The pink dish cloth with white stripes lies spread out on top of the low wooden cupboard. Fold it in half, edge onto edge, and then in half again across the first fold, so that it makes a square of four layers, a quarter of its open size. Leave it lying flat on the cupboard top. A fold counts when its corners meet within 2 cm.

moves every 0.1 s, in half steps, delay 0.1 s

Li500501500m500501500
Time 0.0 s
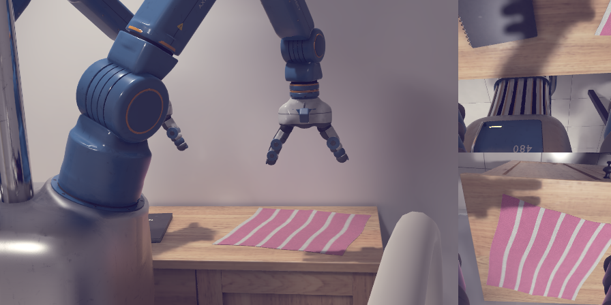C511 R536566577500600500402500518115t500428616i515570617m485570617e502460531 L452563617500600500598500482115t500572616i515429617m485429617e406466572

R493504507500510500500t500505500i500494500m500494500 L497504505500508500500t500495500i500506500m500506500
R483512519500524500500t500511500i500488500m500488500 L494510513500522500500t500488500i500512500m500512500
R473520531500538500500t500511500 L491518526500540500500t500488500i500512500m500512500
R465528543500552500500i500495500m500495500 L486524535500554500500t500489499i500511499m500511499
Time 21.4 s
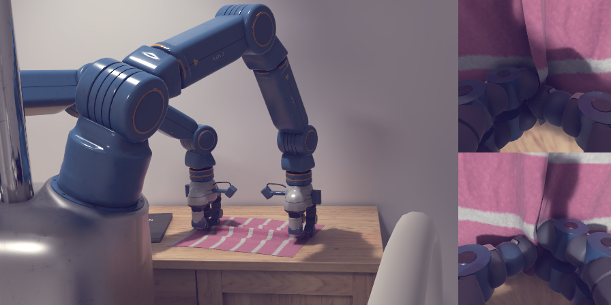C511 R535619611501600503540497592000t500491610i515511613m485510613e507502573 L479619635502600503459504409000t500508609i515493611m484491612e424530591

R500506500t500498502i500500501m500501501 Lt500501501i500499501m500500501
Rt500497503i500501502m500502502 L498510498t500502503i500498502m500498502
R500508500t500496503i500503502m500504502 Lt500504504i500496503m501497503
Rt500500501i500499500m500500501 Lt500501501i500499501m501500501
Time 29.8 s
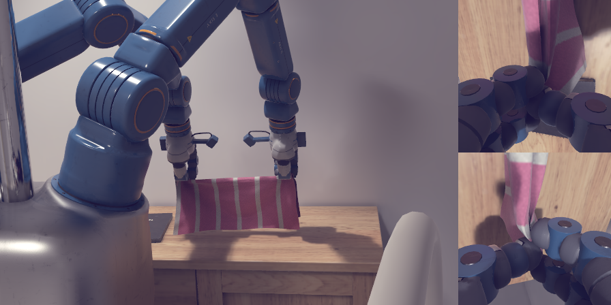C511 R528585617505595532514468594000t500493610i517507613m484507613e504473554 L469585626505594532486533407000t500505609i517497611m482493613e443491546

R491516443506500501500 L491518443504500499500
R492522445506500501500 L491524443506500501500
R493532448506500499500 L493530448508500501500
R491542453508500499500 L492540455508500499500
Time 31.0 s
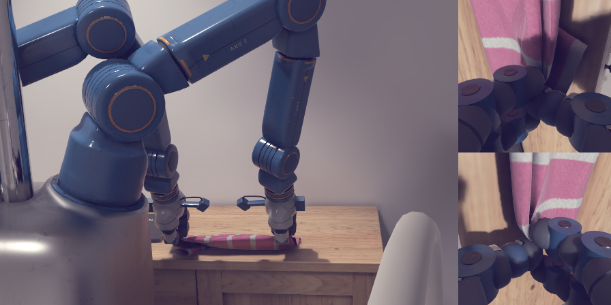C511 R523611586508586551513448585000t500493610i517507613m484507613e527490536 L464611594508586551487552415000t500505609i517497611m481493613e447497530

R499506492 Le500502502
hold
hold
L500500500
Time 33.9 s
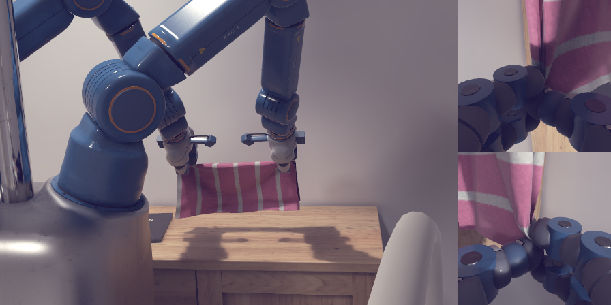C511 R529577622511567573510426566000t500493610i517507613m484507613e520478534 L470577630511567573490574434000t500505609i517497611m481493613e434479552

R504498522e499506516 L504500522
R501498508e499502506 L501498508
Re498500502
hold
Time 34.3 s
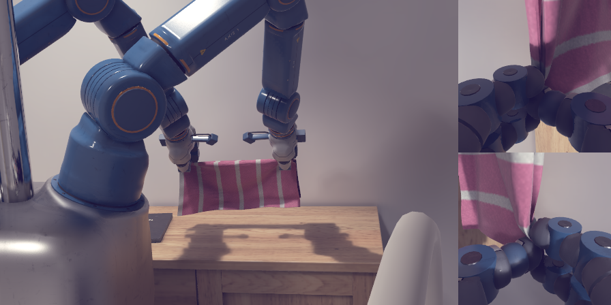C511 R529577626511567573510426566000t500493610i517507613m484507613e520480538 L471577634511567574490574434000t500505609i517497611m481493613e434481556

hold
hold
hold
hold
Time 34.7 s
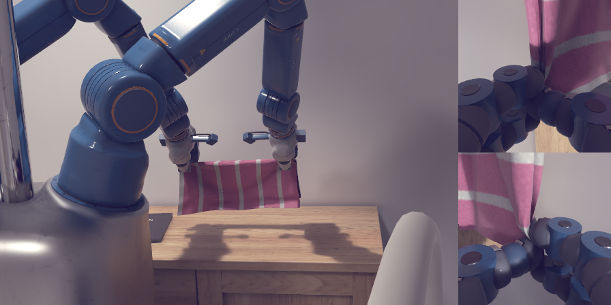C511 R529577626511567573510426566000t500493610i517507613m484507613e519480538 L471577634511567574490574434000t500505609i517497611m481493613e434481556

hold
hold
hold
hold
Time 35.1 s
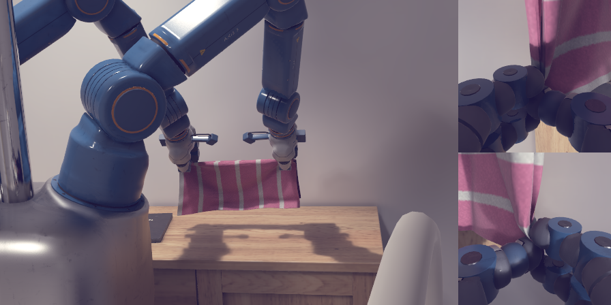C511 R529577626511567573510426566000t500493610i517507613m484507613e519480538 L471577634511567574490574434000t500505609i517497611m481493613e434481556

hold
hold
hold
R498500480496500501500 L498498480494500501500
R496500458490500502500 L497498460488500502500
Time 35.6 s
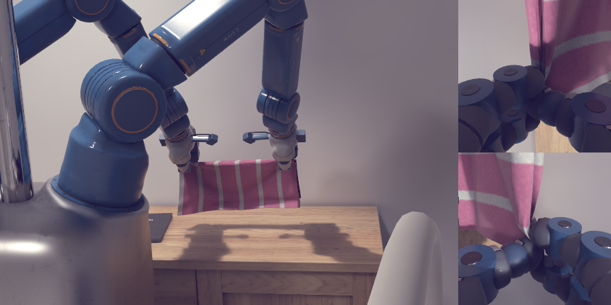C511 R529577626511567573510426566000t500493610i517507613m484507613e519480538 L471577634511567574490574434000t500505609i517497611m481493613e434481556

R494498436484500503500 L495498438484500503500
R492498424478500504500 L492500426480500504500
R493500420478500504500 L493500420478502504500
R493500418478502504500 L491500420476502504500e468468502
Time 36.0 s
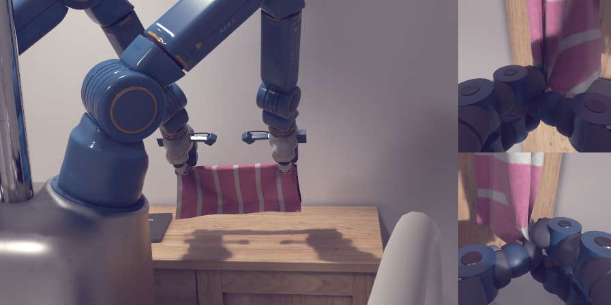C511 R528577613510575565511434574000t500493610i517507613m484507613e516473533 L470577622510575565488566426000t500505609i517497611m481493613e429475554

R493500418476502504500 L491500420476500504500
R493502418476500504500 L493500420476500504500
R493502416474500505500 L493502420474500503500
R494504414472500505500 L493504420470500505500
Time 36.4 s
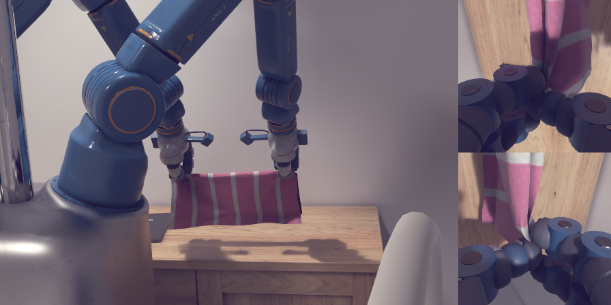C511 R527577595508585551514448584000t500493610i517507613m484507613e511466526 L468577604508585551486552416000t500505609i517497611m481493613e422468555

R492504414470502505500 L493506420469500506500
R493508416469502506500 L493508420469502506500e478494526
R494512426470500503500 L492512426470502505500e486502523
R498520431472500503500 L496522434474500505500e495512527
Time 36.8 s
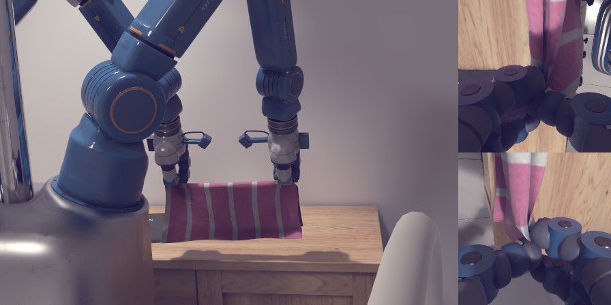C511 R525578578505594534516465592000t500493610i517507613m484507613e505460523 L467578589506594534484534407000t500505609i517497611m481494613e416466561

R500542443478500504500 L498544445478500504500e515526524
R501566459482500503500 L499566460482500503500
R503576485480500504500 L503576485480500504500
R505574515478500504500 L505574513476500504500
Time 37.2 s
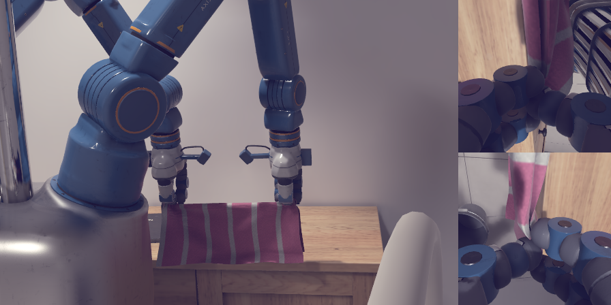C511 R525587564502599515517485597000t500494610i517507613m483507613e507463528 L466587574502599515482515403000t500505609i517497611m481494613e419471566

R507560548472500505500 L507562548472500503500
R511544569468500504500 L511546569470500503500
R514538575468500504500 L512538575469500506500e466594590
R514536575470500505500 L514538575469500506500
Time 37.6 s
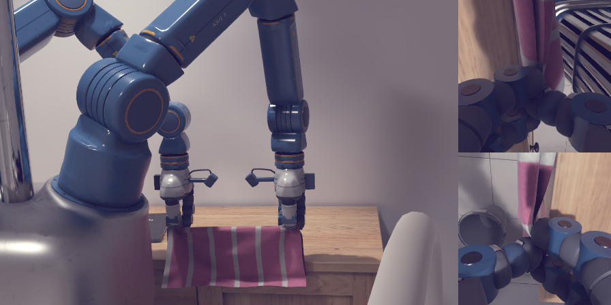C511 R526600570499600498517502598000t500494610i517507613m483507613e512476548 L468600581499600498482498402000t500505609i517497611m481494613e417489585

R513536573472500505500 L515536572470500505500
R513536573472500503500 L513536571472500505500e483614542
R510530567476500502500 L512532567478500502500e493608526
R509524557482500503500 L509526559482500501500e500598510
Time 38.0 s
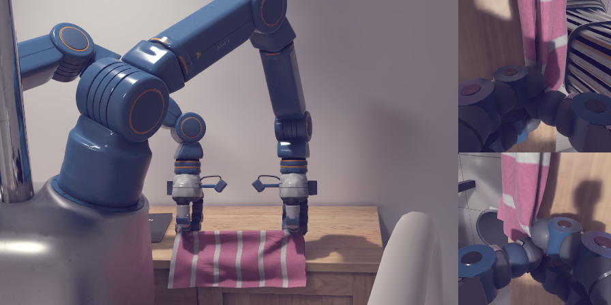C511 R530609589495596472516528595000t500494610i517507613m483507613e511493565 L471609599494596472483471406000t500505609i517497611m481494613e413513598

R508516543488500502500 L508516543488500502500
R507510527492500501500 L505512530492500501500
R505504515 L503504516
R501502504
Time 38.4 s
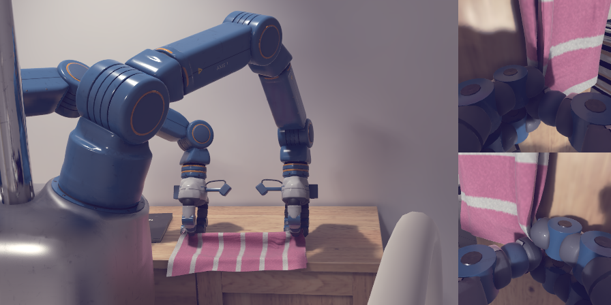C511 R531613599493592462516539591000t500494610i517507613m483507613e510507572 L473613609493592461483461409000t500505609i517497611m481494613e414530598

L500498500
hold
hold
hold
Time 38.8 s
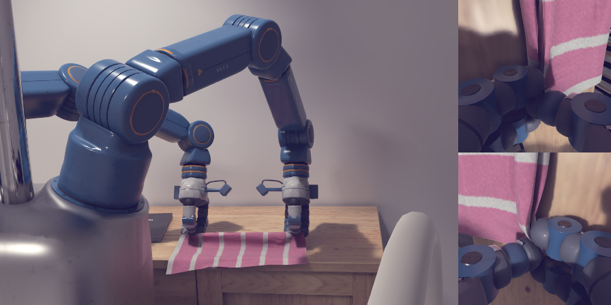C511 R531614599493592462516539591000t500494610i517507613m483507613e510508573 L473614610493592461483461410000t500505609i517497611m481494613e415530598

R503502504486500501500 L500500502494498503500
R503504508472500503500 L501502504491498504500
R502504510470500505500 L501504504490500502500
R501502508476500504500i498492495 L501502504494500501500
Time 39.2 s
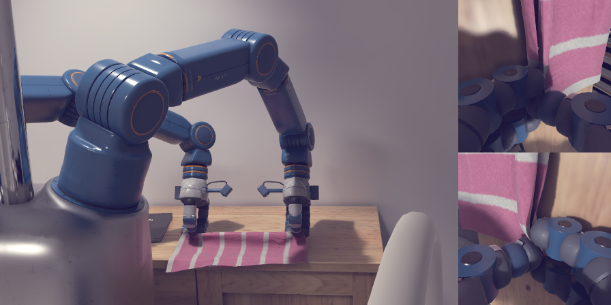C511 R532614601491586450515550585000t500494610i517507613m483507613e508515576 L473614611492590457485457411000t500505609i517497611m481494613e416534597

R498500502t500503498i498498498m502497498 L500500500t500499499i498500500m504503498
R498500498496500501500t500490504i498509503m502509503 Lt500511504i498488504m504491502
Rt500483505i498517504m502516504 Lt500516506i498482505m504483504
Rt500479506i498518504m502518504 Lt500521506m503481504
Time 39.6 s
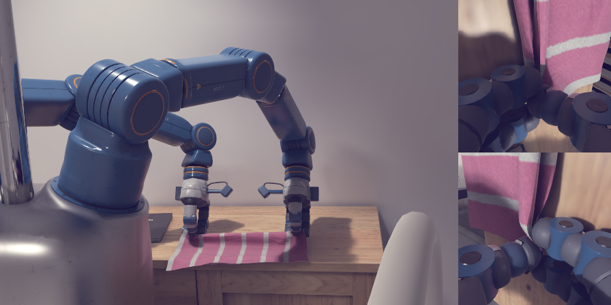C511 R532615601490582443514558581000t500491611i516509613m484510614e506524578 L473614611492589456485455412000t500508610i516494613m483491613e418536595

Rt500485504m501513503 Li499485504m501486503
Rt500492502i500507502 Lt500509502m500492502
Rm500503501 Lm500497501
hold
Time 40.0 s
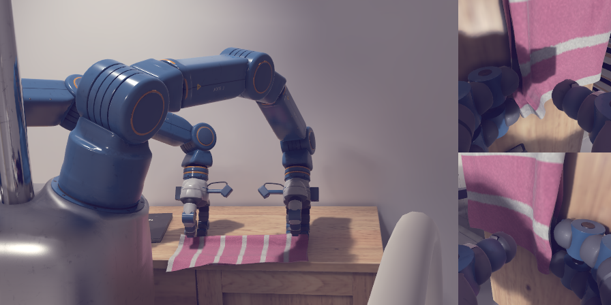C511 R532615601490582443514558580026t500475616i515524617m485523617e506524579 L473614611492589456485455412024t500525615i515479617m485477617e418536596

hold
R502476512512500498500t500499500i500501500m500501500 L502478510508502499500t500501500i500498500m500499500
R504454524524500496500t500493500i500507500m500507500 L504454520515502495500t500507500i500492500m500493500
R503442518530500495500t500492500i500508500m500508500 L501444514519500494500t500508500i500491500m500492500
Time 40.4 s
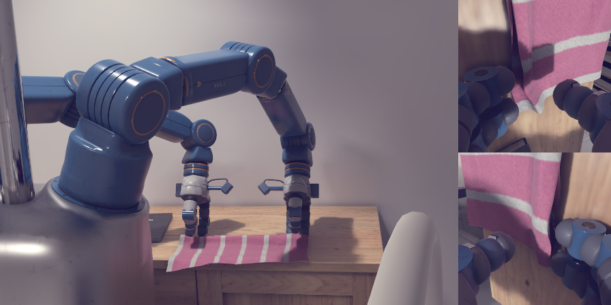C511 R532611603491585448515553584029t500473616i515525618m485525618e506521578 L474611613492591459484459410028t500526616i515476617m485475617e417534596

R501446506530500495500 L499450504520500496500
R500466502520500496500 L500468500
hold
L500500500500500500500
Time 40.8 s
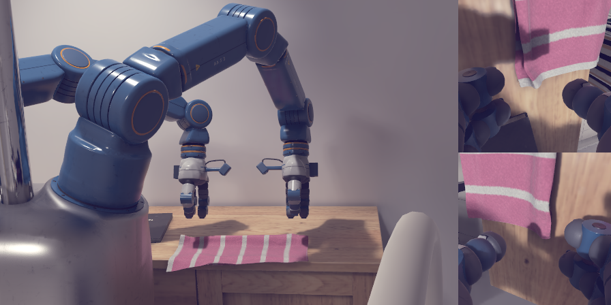C511 R532602605494593464516537591043t500466616i515532618m485532618e508503572 L473602614494595469483469407042t500533616i515468617m485468617e413521599

hold
R500498498
hold
hold
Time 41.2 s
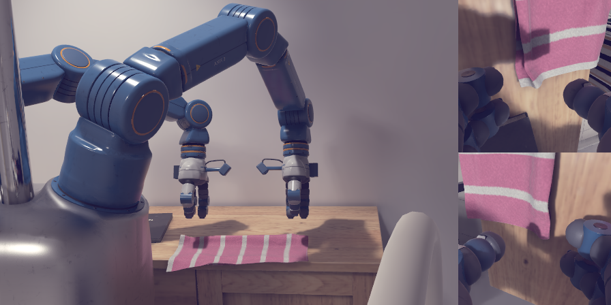C511 R532603605494593463516537591044t500466616i515532618m485532618e508503572 L473603614494595469483469406043t500534616i515467617m485468617e412521599

R496494480514500497500t500505500i500495500m500495500
R492488459530500495500
R489484439543502492500t500503500i500498500m500498500
R485486430553502490500t500505498i500495498m500495498
